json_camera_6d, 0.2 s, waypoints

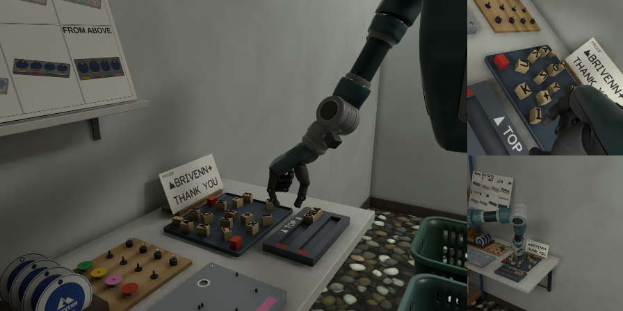R 121 105 857, 3 96 29, -99 -2 15, 18, tips 15 24 124, 15 70 125, 6 44 74, -10 40 66, -21 39 59. Base. Camera 412, -3 -96 -29
{"arm": {"position": [0.121, 0.105, 0.857], "rotation": [-0.152, 0.294, -0.944, -0.988, -0.016, 0.154], "gripper": 0.018, "thumb": [0.015, 0.024, 0.124], "index": [0.015, 0.070, 0.125], "middle": [0.006, 0.044, 0.074], "ring": [-0.010, 0.040, 0.066], "little": [-0.021, 0.039, 0.059]}, "base": [0.000, 0.000, 0.000]}

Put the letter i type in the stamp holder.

{"arm": {"position": [0.118, 0.105, 0.858], "rotation": [-0.121, 0.296, -0.947, -0.992, -0.011, 0.123], "gripper": 0.018, "thumb": [0.015, 0.024, 0.124], "index": [0.016, 0.069, 0.125], "middle": [0.006, 0.044, 0.074], "ring": [-0.010, 0.040, 0.066], "little": [-0.021, 0.039, 0.059]}, "base": [0.000, 0.000, 0.000]}
